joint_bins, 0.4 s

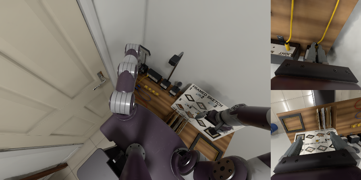R joints 2 4 21 129 0 26 -2, 321 -199 333, 0 0 -100, 0 100 0, 94. L joints 35 82 2 70 33 16 -66, 505 454 54, 26 -1 -97, 1 100 -1, 10. Torso joints 852. Base. Camera -11 44 927, 33 30 -90, 67 -74 0

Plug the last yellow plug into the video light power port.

128 128 128 128 128 128 128 255 127 129 126 126 124 129 133 1 128 128 128 128
